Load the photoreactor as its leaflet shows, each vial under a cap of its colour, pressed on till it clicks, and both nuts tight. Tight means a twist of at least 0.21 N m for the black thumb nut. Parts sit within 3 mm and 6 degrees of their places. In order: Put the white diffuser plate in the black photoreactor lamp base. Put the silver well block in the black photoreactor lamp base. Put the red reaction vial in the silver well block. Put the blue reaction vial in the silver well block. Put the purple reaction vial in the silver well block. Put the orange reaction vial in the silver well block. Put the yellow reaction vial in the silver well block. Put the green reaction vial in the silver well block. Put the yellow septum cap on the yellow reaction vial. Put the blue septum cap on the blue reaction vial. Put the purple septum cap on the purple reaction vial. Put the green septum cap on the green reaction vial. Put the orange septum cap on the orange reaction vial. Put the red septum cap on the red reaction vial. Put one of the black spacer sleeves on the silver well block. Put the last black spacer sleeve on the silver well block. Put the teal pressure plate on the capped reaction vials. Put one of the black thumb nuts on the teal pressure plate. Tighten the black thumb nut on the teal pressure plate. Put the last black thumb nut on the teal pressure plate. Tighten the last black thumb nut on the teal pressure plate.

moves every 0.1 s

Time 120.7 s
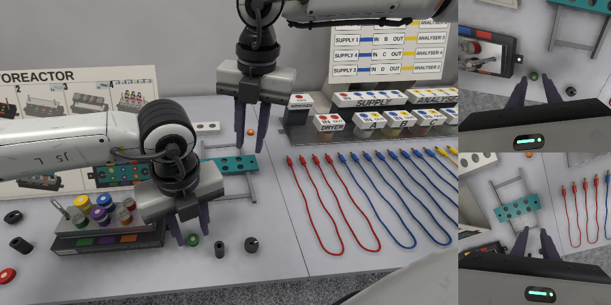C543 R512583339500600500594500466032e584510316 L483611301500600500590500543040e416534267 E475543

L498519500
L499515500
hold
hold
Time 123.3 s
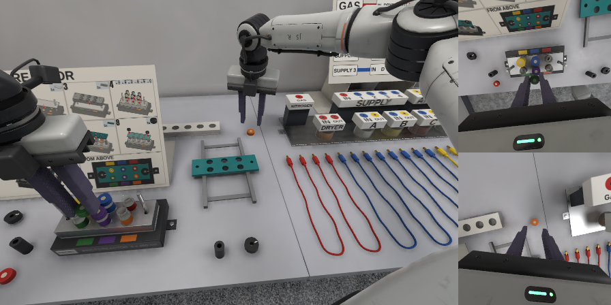C543 R518604393505598518597499475041e565526326 L436586301501600500599499513024e388527243 E475543

R504525515 L477513507500504501500e494507494
R502512506502500500500 L490508503e498506499
Le499501499
hold
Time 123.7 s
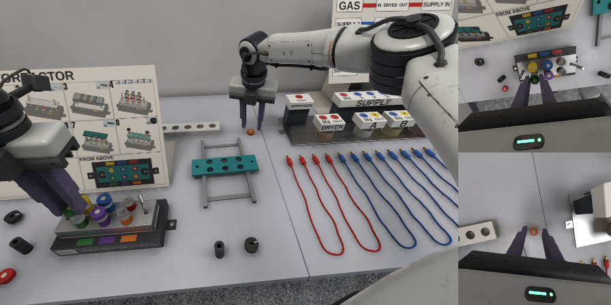C543 R520610397505598520597500475041e563530327 L430590302500600500600500510024e387529241 E475543

hold
R500501500
hold
hold
R499511499 L500505500
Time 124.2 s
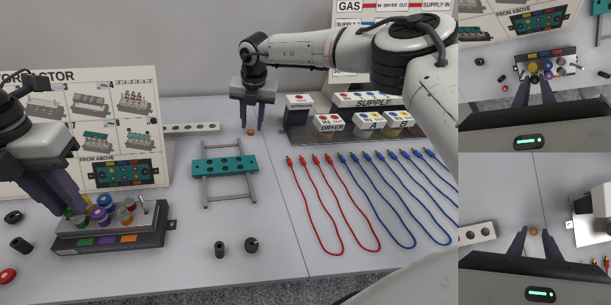C543 R519611397505598520597500475041e563530327 L430590302500600500600500510024e387529241 E475543

R498519499 L500509499
R499515499 L500510499500500499500
L500509500
L500508500
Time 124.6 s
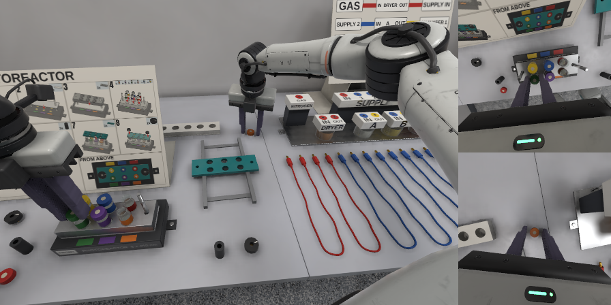C543 R519616396505598520597500475041e563532327 L430594302501600500600499510024e386531241 E475543

L500508500
hold
hold
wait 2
R500500500500500500460 L500506500500500500515
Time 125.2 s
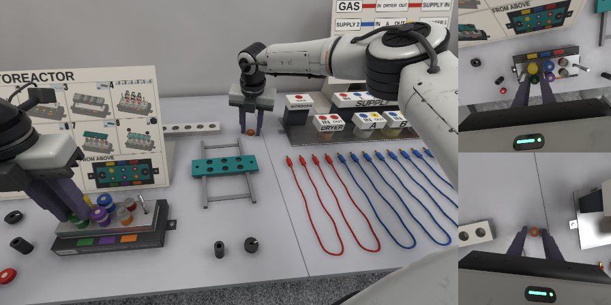C543 R519616397505598520597500475041e563532327 L430595302500600500600499510024e386532241 E475543

L500506500500500500507
hold
R499501501
L500505500
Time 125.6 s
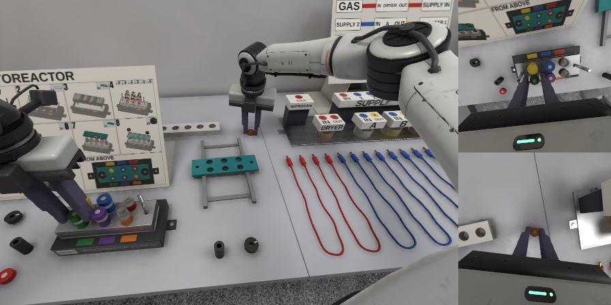C543 R519616397505598520597500475025e563532327 L430596302500600500600500510031e386532241 E475543

hold
hold
hold
hold
R495489492 L497488498
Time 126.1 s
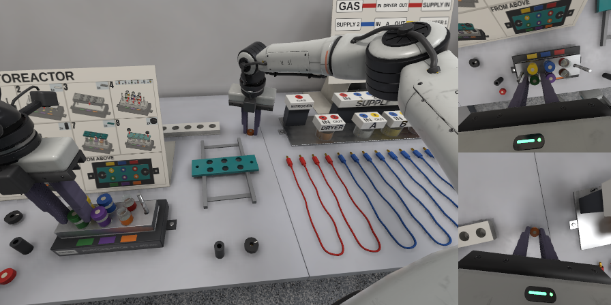C543 R519616397505598520597500475024e563532327 L430596302500600500600499510031e386532241 E475543

R487476482 L490477494
R477468469500499500500 L473481482
R468469458500497500500 L456494471
R464470452500497500500 L450513468
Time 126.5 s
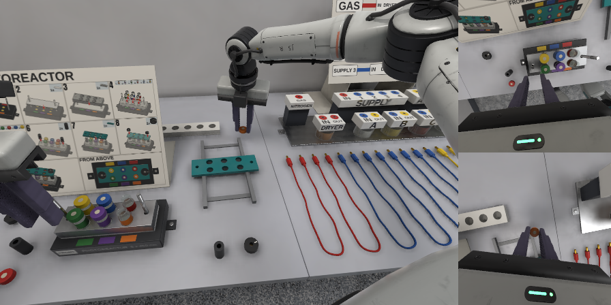C543 R510604384505598521597500477024e565523325 L419589295500600501600499510031e380531230 E475543

R464471450499497500500 L452528471e482514457
R464473450498497500500e488477493 L457539477e488515463
R463474450499496500500e483477492 L463542482
R462474450499494500500 L475535488
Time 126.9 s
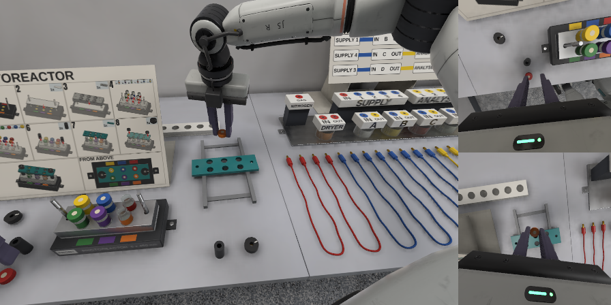C543 R494592362504598522598500482024e561512322 L400604284501600500600499510031e374537213 E475543

R462476450499492500500 L488524494
R461479450499491500500 L496512499500500501500
R459481449499490500500
R458483450499490500500
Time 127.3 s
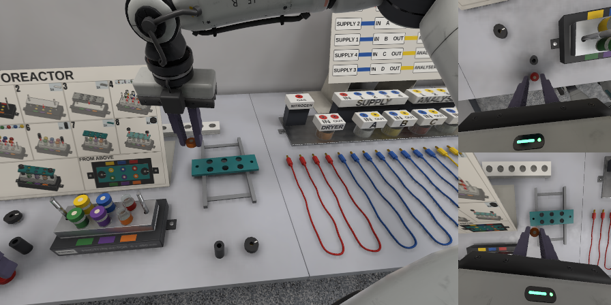C543 R477582340501598521600500495024e551505318 L397611282500600500600500510031e374540211 E475543

R458486450500491500500
R458492449500493500500e462489484 L500500500
R459500449499494500500e460493483
R464513453499495500500
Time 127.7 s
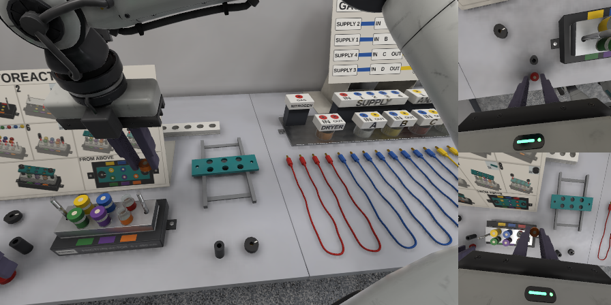C543 R460578318499598521600499507024e534501311 L397611283500600500600500510031e374540211 E475543

R471524460
R482526474500498501500
R491522488
R498512497
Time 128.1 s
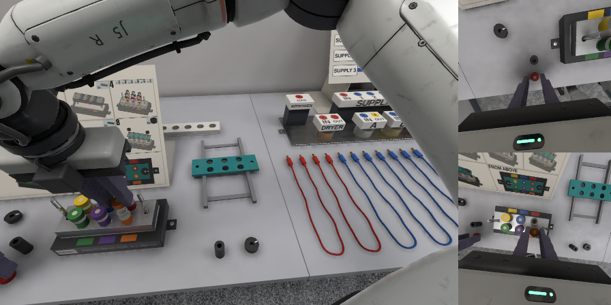C543 R451588305498598521599500510024e523504308 L397611282500600500600500510031e374540211 E475543

R500504500
hold
hold
hold
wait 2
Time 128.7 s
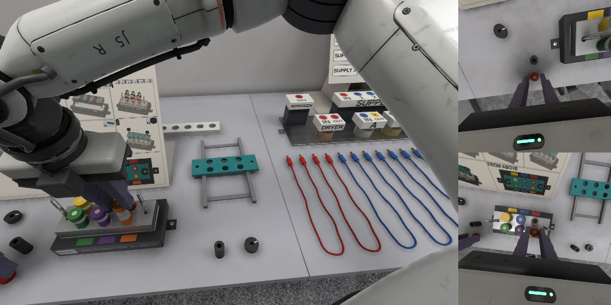C543 R451589305498598521599500510024e523505308 L397611282500600500600500510031e374540211 E475543

R500504499 L500510500500500500509
R499509498 L500519500
R499511498499500500500 L500515500
R500509500
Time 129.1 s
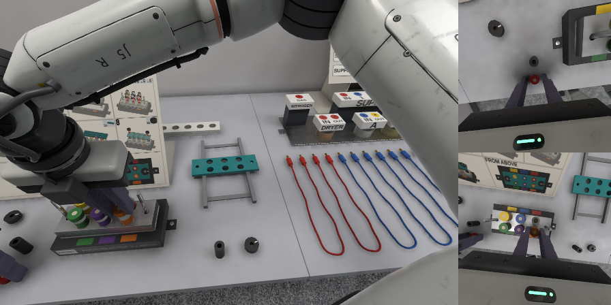C543 R451593305498598520599500510024e522506308 L397616282500600500600500510040e374542211 E475543

R500508500
R500508500
hold
hold
hold
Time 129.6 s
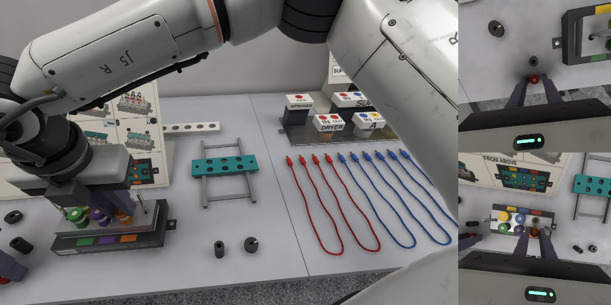C543 R451594305498598521599500510024e522507309 L397616283500600500600500510040e374542211 E475543

hold
hold
hold
L499501501
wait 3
R500506500500500500515 L500500500500500500460
R500506500500500500507
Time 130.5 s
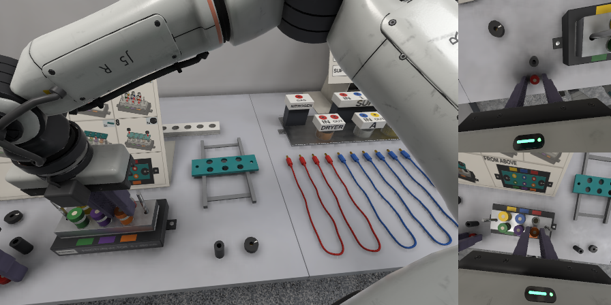C543 R450594305498598521599500510024e522507309 L397616283500600500600500510040e374542211 E475543

hold
hold
hold
hold
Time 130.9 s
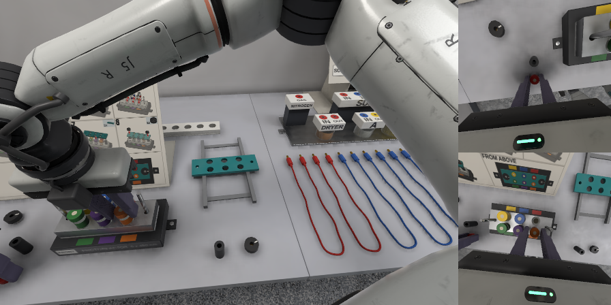C543 R451595305498598521599500510031e522508309 L397616283500600500600500510024e374542211 E475543

hold
hold
R501488500 L505487502
R505477499 L512473505
R520471494 L524464509
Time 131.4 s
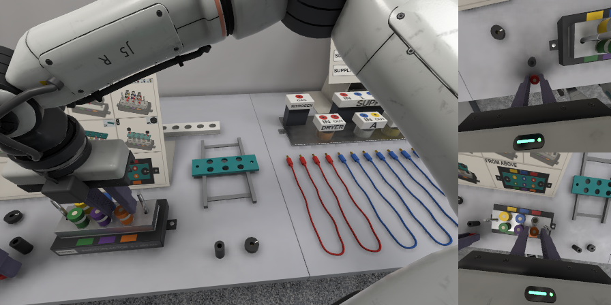C543 R452590305498598521599500510031e524505309 L399610284500600501600500510024e374540212 E475543

R537472490 L536461513499501500500
R550481490497500500500 L543460515e511480533
R557492490495500499500 L545462516500501500500e514478534
R558503488491500498500 L547468518e518481537
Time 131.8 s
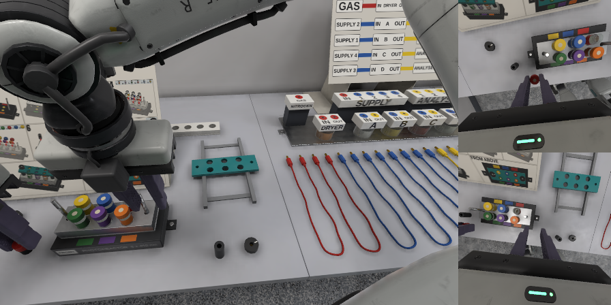C543 R471582301497598518599501510031e542498312 L416594290500600500600500509024e378532225 E475543

R557511486489500498500 L549473521500501499500e522484540
R552520487489500498500 L550481527500500499500e527485542
R544525489490500498500 L549490532
R529524493493500498500 L545501534501499500500
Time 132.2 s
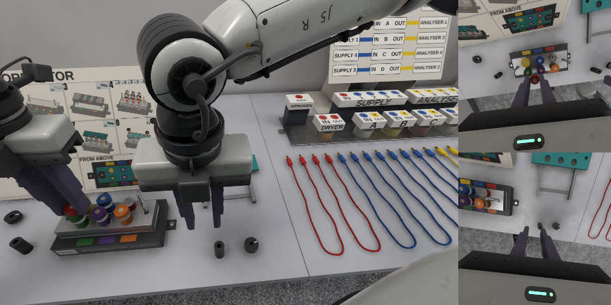C543 R493589296499600503599501510031e563504318 L437585302500600500600500509024e390526244 E475543

R515519496 L539509532501499500500
R505510498 L526513523
L513513513
R500500500 L505508506
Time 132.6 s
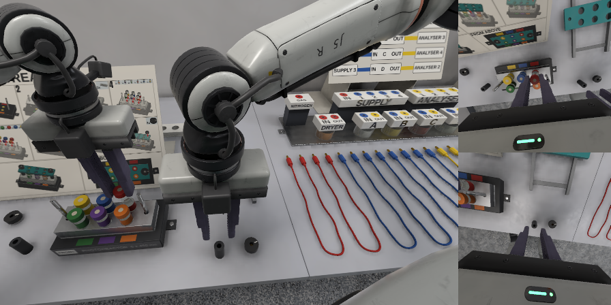C543 R497594295500600500599500510031e565507319 L450589312499600500600501510024e400527256 E475543

hold
L500501500
hold
hold
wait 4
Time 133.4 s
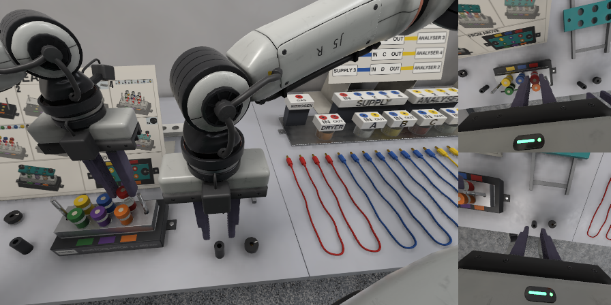C543 R497594295500600500599500510031e565507319 L450590312500600501600500509024e400528256 E475543

L499504499
L499508498500499499500
L499510498
L500510499
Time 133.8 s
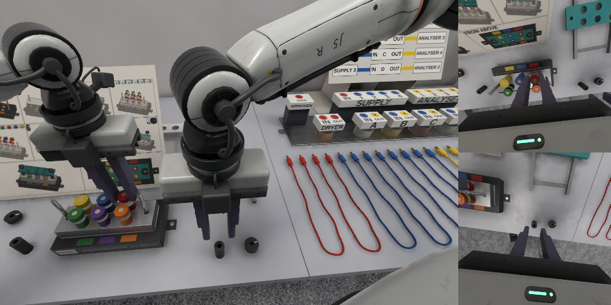C543 R497594295500600500599500510031e565507319 L450593312501600501599499510024e399529255 E475543

L500509500
L500507500
L500506500
hold
hold
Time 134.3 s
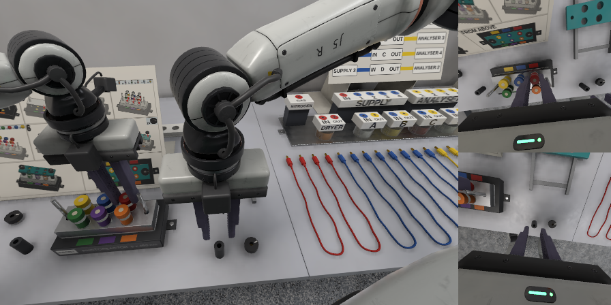C543 R497594295500600500599500510031e565507319 L450595312501600501599499510024e399530256 E475543

L499505500499500500514
L499505500500500500507
hold
hold
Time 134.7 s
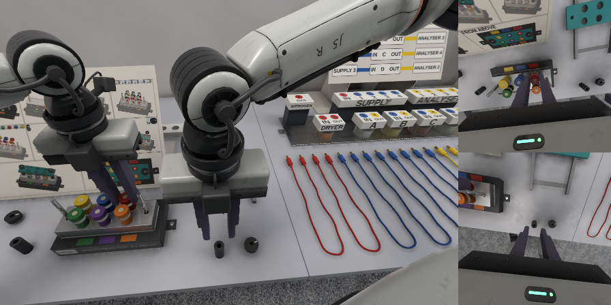C543 R497594295500600500599500510031e565507319 L450595312501600501599499510028e399530255 E475543

hold
R500500500 L500502500
hold
hold
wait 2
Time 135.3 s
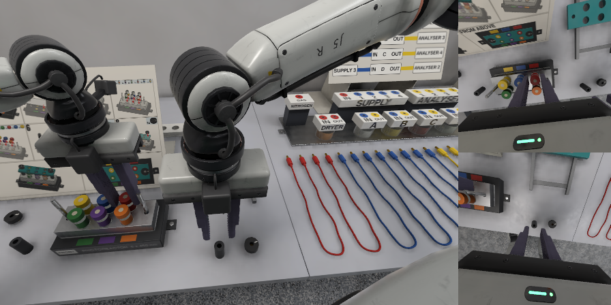C543 R497594295500600500599500510031e565507319 L450596312501600501599499510031e399531255 E475543

R500512500 L499488500
R500523500 L496475499500498500500
R500524500 L483466495499490500500
R500519500e494505503 L466464491499481500500
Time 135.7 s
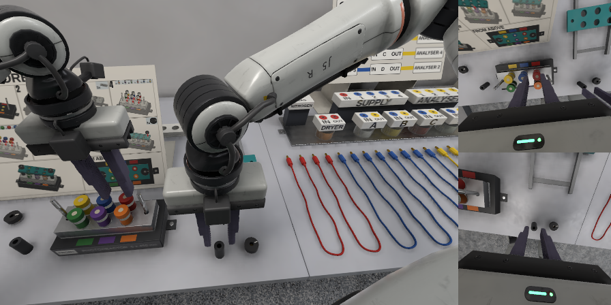C543 R497602294500600500599500510031e563510321 L446587311500600501599499517031e398527253 E475543

R500510500 L452473488500473500500
L444485487500469500500
R500500500 L441497485499467500500e475498466
L442506485499468500500
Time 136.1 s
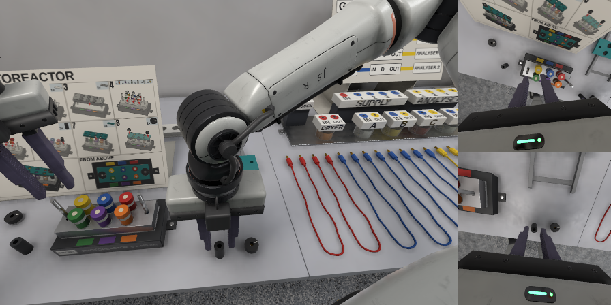C543 R497604295500600500599500510031e562510321 L423579305501600501581499558031e387524239 E475543

L450520488500473501500
L460531491499479501500
L477530495499488501500
L491522498
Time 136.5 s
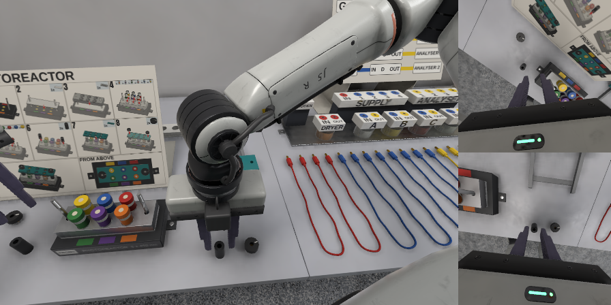C543 R497604295500600500599500510031e563510321 L406590300500600500559500581031e381529230 E475543

L498512499500499501500
hold
hold
hold
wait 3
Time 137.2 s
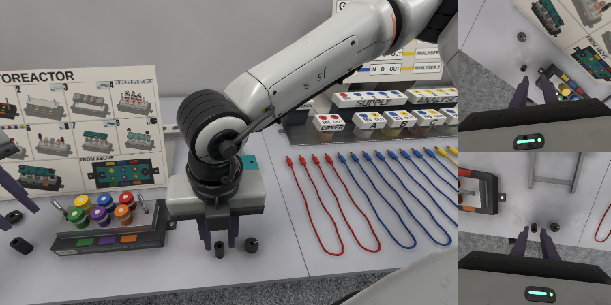C543 R497604295500600500599500510031e562510321 L406593300500600500558500581031e380530230 E475543

hold
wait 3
R499511500
R499520500500501500500
R499521499
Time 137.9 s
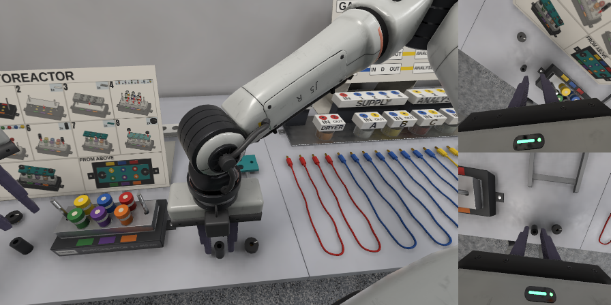C543 R497610294500600500600500510031e561513322 L406593300500600500558500581031e381530230 E475543

R500516499
R500508500
hold
hold
R500500500500500500469
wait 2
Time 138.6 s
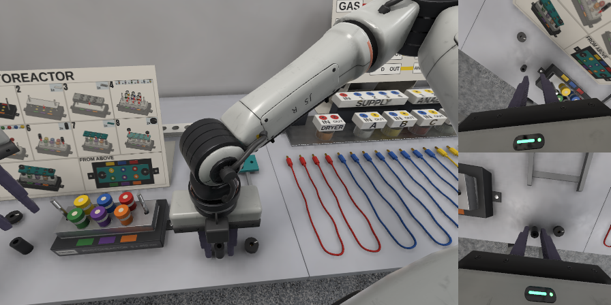C543 R497613294500600500600500509031e559515323 L406593300500600500558500581031e380530230 E475543

hold
hold
hold
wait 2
R499485501500494500500 L492495494
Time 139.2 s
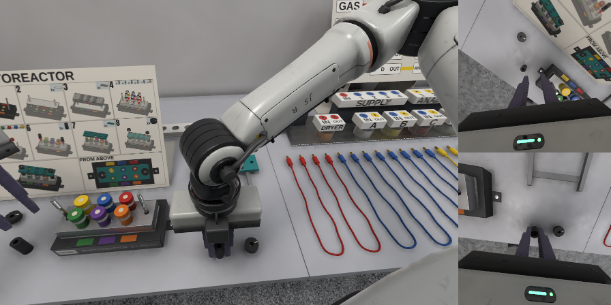C543 R497613294500600500600500509019e559515323 L406593300500600500558500581031e380530230 E475543

R495469502500486500500 L483494489500499500500
R487456504500477500500 L480511489501498499500
R478450508500469500500 L481532492500498499500
R470449512500464499500 L487535495
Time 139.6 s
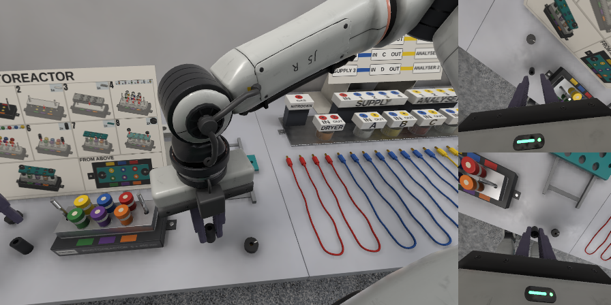C543 R492596296500600500591500541019e560509321 L398598296500600500557500582031e377534224 E475543

R465452514500463499500 L495523498
R460460516500463500500e470494495 L500511499
R455470518500463500500 L500504500e500498499
R455484519500464500500
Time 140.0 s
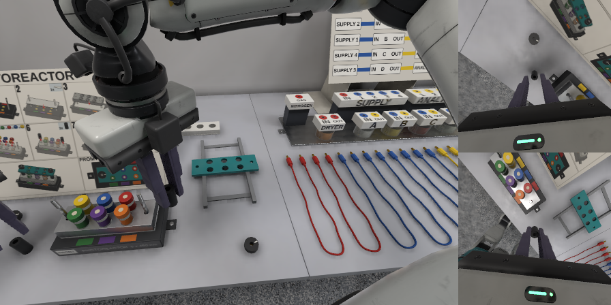C543 R474577303501600500555500583019e547507318 L397604295500600500557500582031e377535223 E475543

R461498518500466501500
R474508513501474501500
R487513508501483501500
R495510503501491501500
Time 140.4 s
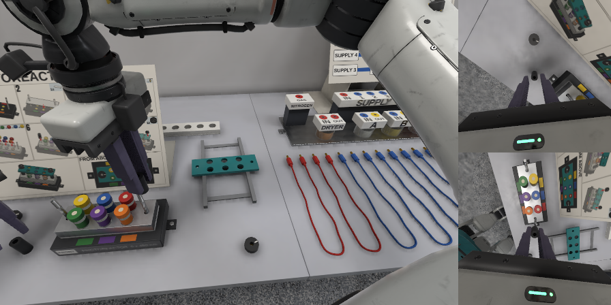C543 R463579308500600500519500598019e537512318 L397604295500600500557500582031e377535223 E475543

hold
hold
hold
hold
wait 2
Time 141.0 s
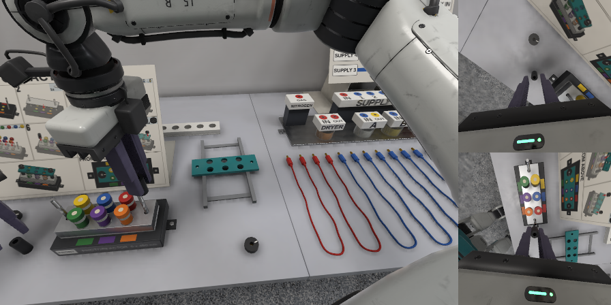C543 R462580309500600500516500599019e537513319 L397604295500600500557500582031e377535223 E475543

R494501501 L500510499
R490502502 L500520499500499501500
R492503502 L500522499
R497504501 L500516500501500500500
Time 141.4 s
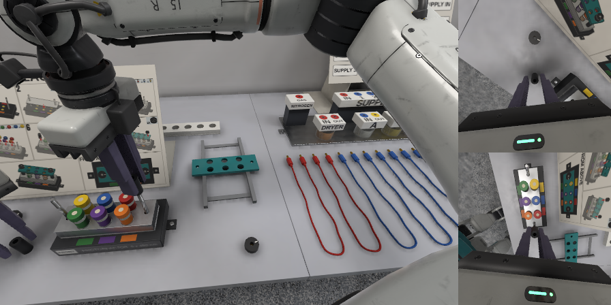C543 R459581309500600500516500599019e534513318 L397611295500600500556500583031e377537223 E475543

R500506500 L500508500
R500507500
R500505500
hold
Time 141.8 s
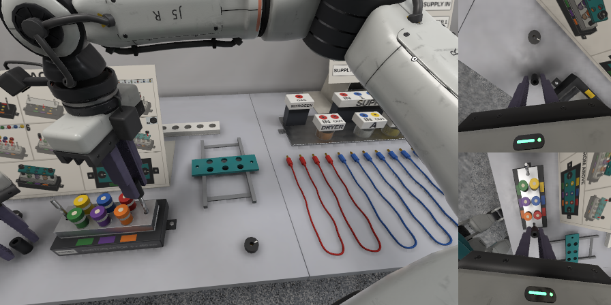C543 R459583309500600500516500599019e534514318 L397613295500600501556500583031e377538223 E475543

hold
hold
R500512500
R500525500
R500531500
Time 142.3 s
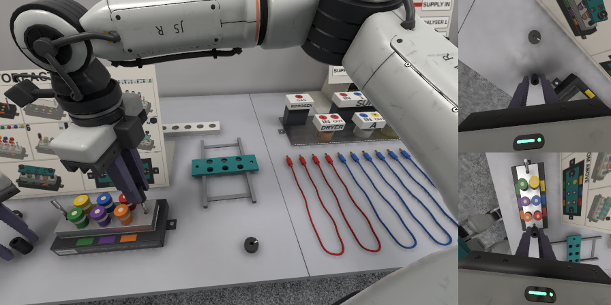C543 R459588309500600500516500599019e533517319 L397612295500600501556500583031e377538223 E475543

R500529500
R500521500
R500510500
R500503500
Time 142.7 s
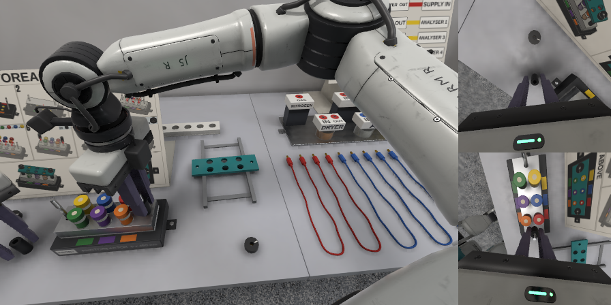C543 R459597309500600500516500599019e533521320 L397612295500600501556500583031e377538223 E475543

R500501500
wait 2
R500501500500500500540 L500500500500500500468
R500501500500500500540
R500500500500500500540
R500500500499500500540
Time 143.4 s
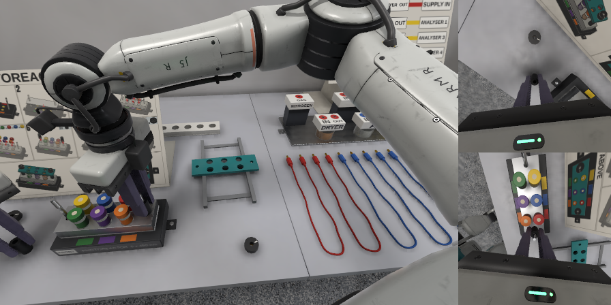C543 R459598309500600500516500599024e533521320 L397612295500600501556500583018e377538223 E475543

R500501500500500500540
R500500500500500500540
hold
hold
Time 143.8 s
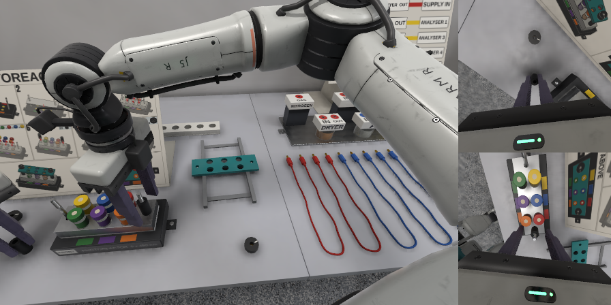C543 R459598309500600500516500599071e533521321 L397612295500600501556500583017e377538223 E475543

hold
hold
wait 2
R500489500 L501486501
R502476501 L503470502
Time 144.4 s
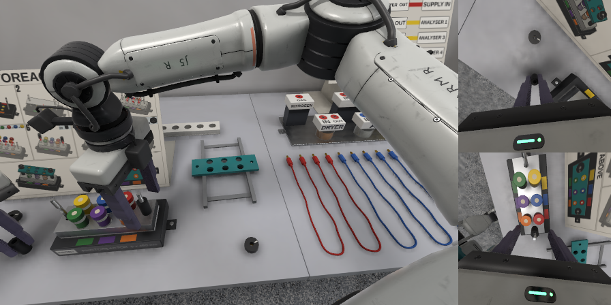C543 R459596309500600500516500599075e533521320 L397610295500600501556500583017e377538222 E475543

R511467509500498500500 L509455504500496500500
R523466518500496500500 L514448506499491500500
R534478531500494500500e536491506 L520445510499485500500e510474516
R541494542500492500500e541500508 L525449512500480500500e513473519
